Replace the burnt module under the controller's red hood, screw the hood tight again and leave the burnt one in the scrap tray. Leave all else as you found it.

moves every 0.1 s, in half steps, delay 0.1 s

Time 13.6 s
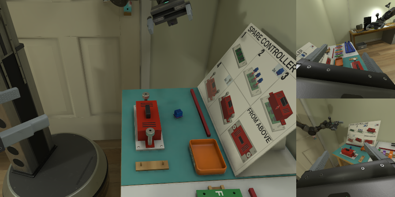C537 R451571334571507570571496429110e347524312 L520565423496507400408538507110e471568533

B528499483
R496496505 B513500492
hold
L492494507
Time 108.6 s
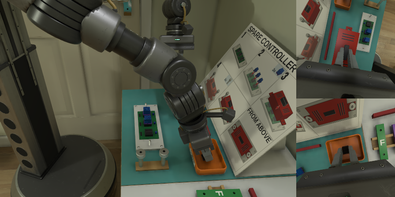C537 R545634362540592504509500400028e466533358 L526609427504590457400500491013e511536517

hold
hold
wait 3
R500464500 L458500514
R499430502 L419500527
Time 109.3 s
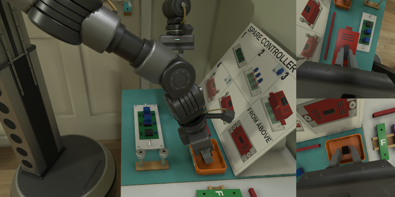C537 R545635362540592504509500400031e466534358 L526609427504590457400500491013e511536517

R491416516500494500500 L401498534
R480422535500488500503e496432450 L399498533
R467450558500488500500e497450468 L402498532499500502500
R459478576500488500506 L404500533
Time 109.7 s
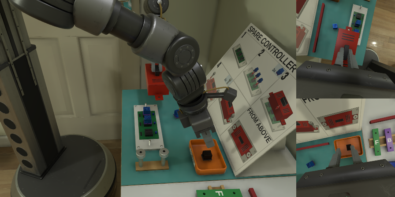C537 R543619366540591505513500401031e465521347 L507609434504590457400500491013e508541525

R455496585501488503500 L405500534
R455498585501488503500 L409502531
R452498586500488500500 L443500518
R452500586500488500504 L480500506
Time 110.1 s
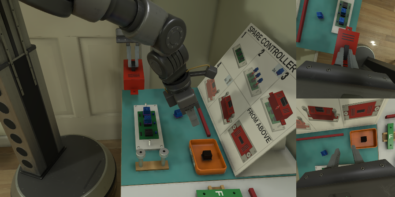C537 R534617383539592508521500402037e465518346 L487609440504590456400500491013e505546529

R455504583500488500500
R462512579502488501500
R480532563502486501500
R499548546500486500500
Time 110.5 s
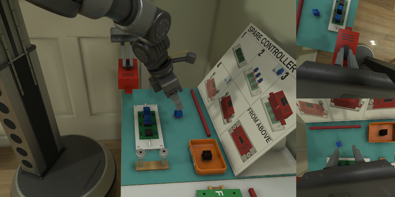C537 R524617400539591512530500405041e467519349 L484609441503590457400499491013e505546529

R505536522
hold
R500500500
hold
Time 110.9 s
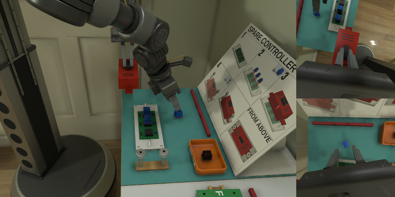C537 R524624406538592514536500407041e468524355 L484609441503590456400499491013e505546529

hold
hold
hold
L497500501
hold
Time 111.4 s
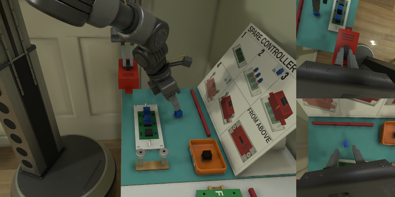C537 R524624406538591514536500407041e468525355 L484609441503590456400499491013e505546529

hold
hold
R510522502500492500490
R521544507500488500500
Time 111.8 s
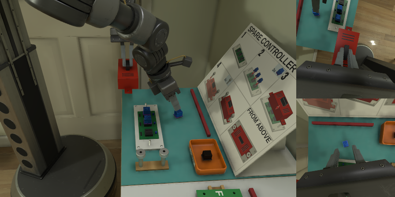C537 R524624406538591514536500407041e468525355 L484609441503590456400499491013e505546529

R522554510500490500500
R520548509
R513530506
R504510502
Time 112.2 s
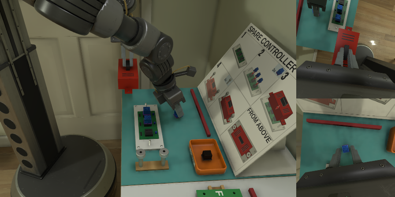C537 R529634408537592517542500409031e468531362 L484609441503590457400499491013e505546529

hold
R498500499500500500469
R500500500
hold
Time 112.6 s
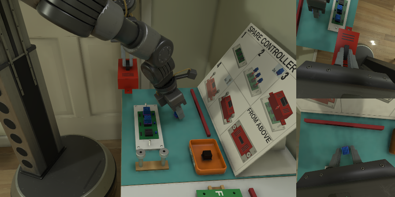C537 R529636408537591517542500409031e468533363 L484609441503590456400500491013e505546529

hold
hold
hold
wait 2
R500468500
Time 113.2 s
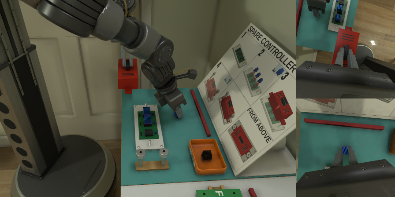C537 R529636408537591517542500409017e468533363 L484609441503590456400499491013e505546529

R500436500500502500500
R497414497500508500500
R491414491499514502500e508438468
R472430474499518502500e495448454
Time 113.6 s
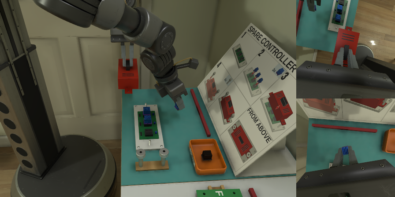C537 R529624408538591516539500408017e469525358 L484609441503590456400499491013e505546529

R451454453499520502500e480464438
R437480440500518500500e466484430
R431496433500518500500e461492432
R429508434502518501500
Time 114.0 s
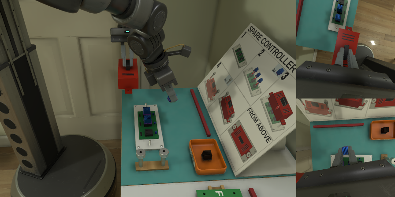C537 R520614400539591510527499404017e466517346 L484609442503590456400499491013e505546529

R432516438502518501500
R446542454500518500500
R465564466498518499500
R483564484
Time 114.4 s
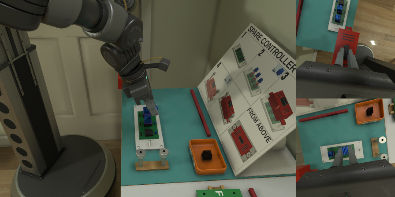C537 R506618387540591506513500401017e457520334 L484609441503590457400500491013e505546529

R495548496500504500500
R500526500
hold
hold
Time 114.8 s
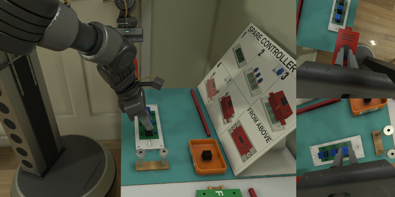C537 R504628385540591503508500400017e454527335 L484609441503590457400499491013e505546529

hold
R500500500
hold
R500504500
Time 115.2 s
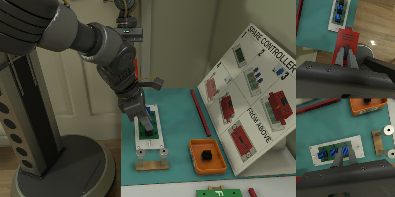C537 R504629385540591503508500400017e454527335 L484609441503590456400499491013e505546529

R498510499
R497514501
R499516502
R500518500
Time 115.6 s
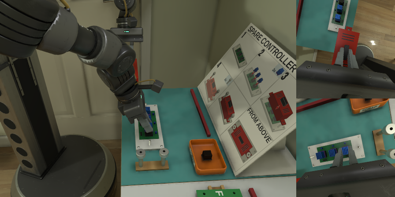C537 R504631385540591503508500400017e454529336 L484609441503590457400499491013e505546529

R500518500
R500520500
hold
hold
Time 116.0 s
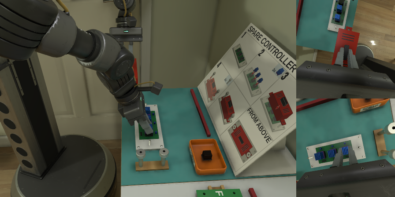C537 R504633385541591503508500400017e454530336 L483609441504590456400500491013e505546529

hold
hold
hold
R500504500
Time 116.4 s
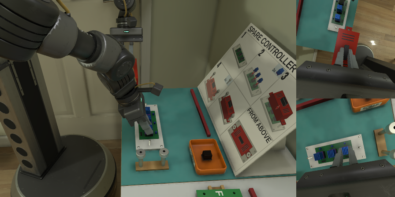C537 R504633385541591503508500400017e454531336 L484609441503590456400500491013e505546529

R500498500
hold
hold
hold
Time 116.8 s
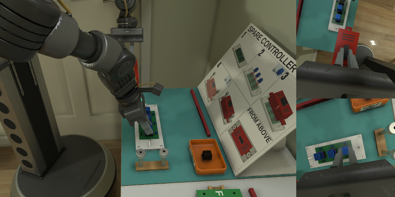C537 R504633385540591503508500400017e454530336 L484609441503590457400499491013e505546529

hold
hold
R500500500500500500513
hold
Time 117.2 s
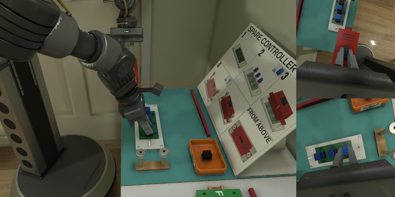C537 R504633385540591503508500400017e454530336 L484609441503590456400499491013e505546529

hold
hold
hold
hold
R487476500
